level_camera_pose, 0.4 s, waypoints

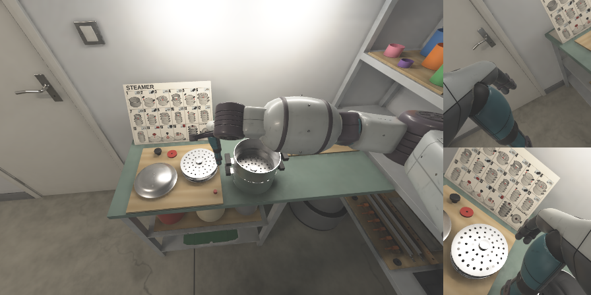R -22 510 465, 0 100 0, -20 1 98, 98, tips 22 1 154, 33 119 155, 9 120 155. L -713 421 218, 0 100 0, 14 0 -99, 119, tips 21 14 152, 30 -130 154, 6 -130 154. Base. Head -8 47. Camera 684, 0 73 68, 100 0 0
R494627366500600500480501598098t500500500i500500500m500500500 L322605304500600500514500401119t500500500i500500500m500500500 B500500500 E500500

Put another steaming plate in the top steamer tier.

R477639375500600500464500593068t500515500i501484500m500483500
